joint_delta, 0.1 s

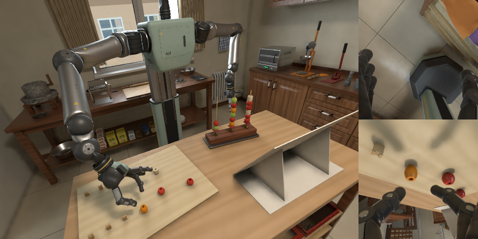R joints 85 68 -123 70 -24 28 -26, 591 -508 921, 41 36 -84, -66 75 0, 37, tips 0 -28 145, 23 100 131, 0 27 147, -23 102 129. L joints 58 93 -128 121 -12 -30 -146, 207 440 810, 17 2 -99, 49 -87 7, 126, tips 0 76 145, 23 -74 147, 0 -74 147, -23 -74 147. Torso joints 857. Base. Camera 1011 -546 1431, -75 44 -50, 55 83 -9

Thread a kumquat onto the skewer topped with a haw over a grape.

R494490501469501519496499t500500500i500503497m500500500r500500500 L500501500501500500499500 B500500500
